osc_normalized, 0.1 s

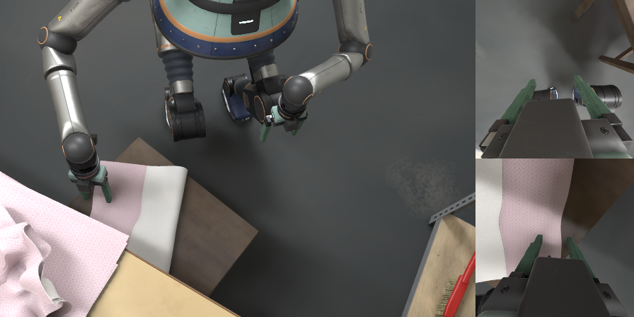R 378 -444 455, 17 -1 -98, -38 -92 -5, 50. L 346 67 535, 0 0 -100, 0 -100 0, 80. Camera 817 -319 1629, -36 21 -91, 28 95 11

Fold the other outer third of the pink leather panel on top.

[0.006, 0.010, 0.000, 0.000, 0.000, 0.000, 0.15, 0.000, 0.000, 0.000, 0.000, 0.000, 0.000, -1.00]
